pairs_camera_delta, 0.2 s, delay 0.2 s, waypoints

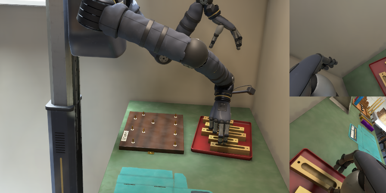R 292 156 1407, -4 94 35, -21 33 -92, 40, tips 15 19 124, 24 74 125, 6 74 125, -10 41 66, -21 39 59. L 349 -219 1633, -4 94 35, -100 -6 7, 96, tips 15 12 123, 21 -106 124, 4 -106 125, -13 -107 122, -28 -104 102. Camera 683, 4 -94 -35

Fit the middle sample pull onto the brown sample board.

R: position x=+27 y=-4 z=-5 rotation rx=-0.3 ry=-0.4 rz=-0.5 grip=+1 thumb thumb_x=+0 thumb_y=-1 thumb_z=+0 index index_x=+0 index_y=+0 index_z=+0 middle middle_x=+0 middle_y=+1 middle_z=+0 ring ring_x=+0 ring_y=+0 ring_z=+1 little little_x=+0 little_y=+0 little_z=+0 | L: position x=+0 y=+0 z=+0
